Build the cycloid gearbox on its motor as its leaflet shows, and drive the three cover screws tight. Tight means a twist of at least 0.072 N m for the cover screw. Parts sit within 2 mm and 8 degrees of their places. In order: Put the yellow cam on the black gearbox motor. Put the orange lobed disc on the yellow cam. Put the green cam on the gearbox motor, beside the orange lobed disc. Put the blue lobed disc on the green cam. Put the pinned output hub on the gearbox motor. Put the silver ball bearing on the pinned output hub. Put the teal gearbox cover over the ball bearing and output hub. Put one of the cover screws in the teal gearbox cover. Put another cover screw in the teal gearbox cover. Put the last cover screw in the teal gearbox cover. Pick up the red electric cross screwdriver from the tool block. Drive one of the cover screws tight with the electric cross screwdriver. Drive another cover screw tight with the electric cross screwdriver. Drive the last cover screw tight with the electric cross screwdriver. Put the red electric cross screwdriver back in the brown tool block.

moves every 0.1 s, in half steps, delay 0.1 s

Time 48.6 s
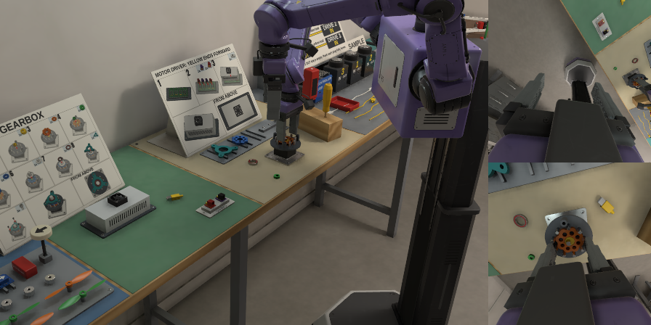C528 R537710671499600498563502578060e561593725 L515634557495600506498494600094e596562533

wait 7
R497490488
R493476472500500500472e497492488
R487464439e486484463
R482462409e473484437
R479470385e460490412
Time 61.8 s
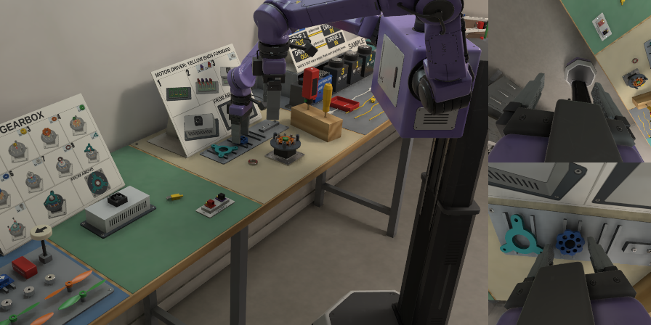C528 R499724691500600498537502593068e555614727 L514634557495600506498494600094e596562533

hold
hold
hold
R500502500502500500460
R500500500502500500460
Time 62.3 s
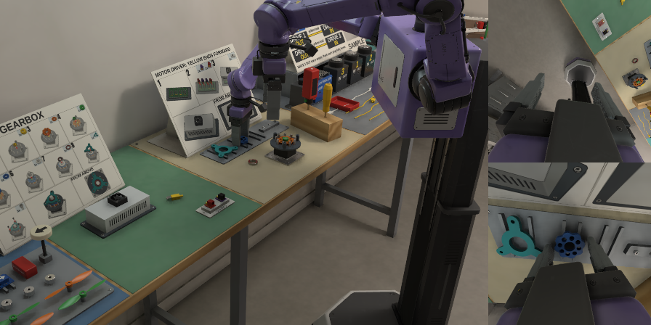C528 R499725691500600498537502593063e555614727 L514634557495600506498494600094e596562533

R500500500500500500460
R500500500500500500490
R500492500500500500490e506502508
R500476500500500500490
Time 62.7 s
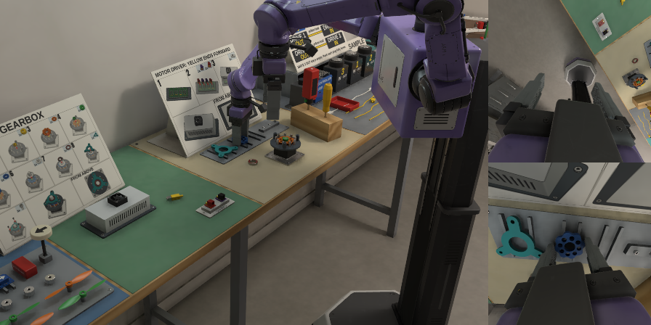C528 R499725691500600498537502593058e555614727 L514634557495600506498494600094e596562533

R500460500
R500450500
R502456500
R502468500
